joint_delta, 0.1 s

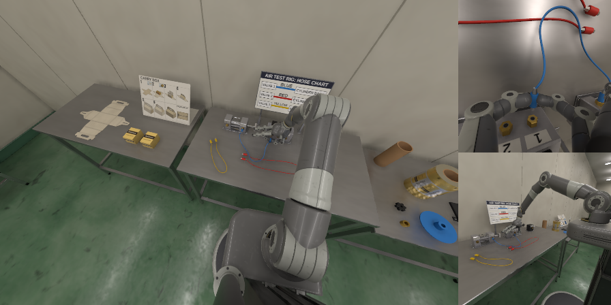R joints 8 61 2 77 12 54 -124, 717 20 46, 3 34 -94, 9 94 34, 6, tips 0 -17 157, 30 126 155, 0 13 159, -30 126 156. Torso joints 881. Base. Camera 10 170 888, 55 11 -83, 19 -98 0

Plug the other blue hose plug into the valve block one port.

R497511496474487523500494t500517489i500500500m500472480r500500500 B500500500
